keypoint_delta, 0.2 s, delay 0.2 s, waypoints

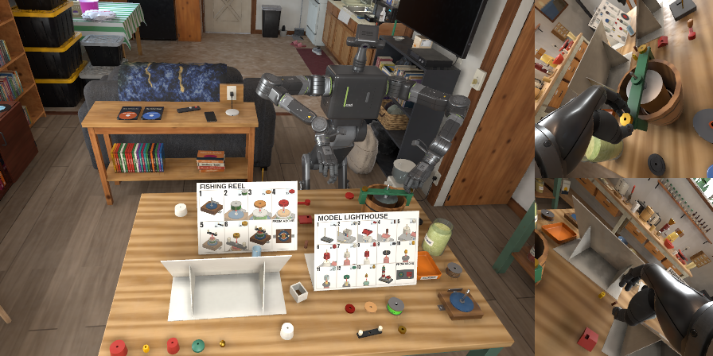R 312 880 1247, 3 99 -14, 24 -14 -96, 41, tips 15 19 124, 24 75 125, 6 75 125, -10 40 66, -21 40 59. L 703 953 1295, 0 100 -1, 78 1 62, 19, tips 15 -29 124, 23 -63 125, 6 -64 125, -10 -42 56, -22 -41 51. Base. Camera 1161, 3 58 81, 100 -6 0

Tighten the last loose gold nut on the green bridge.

R500499499500501505502499496t500500500i500500500m499500500r500500500l500500500 L503500498492500476504500529t499490498i499506499m500507497r501501500l500500500 B500501500
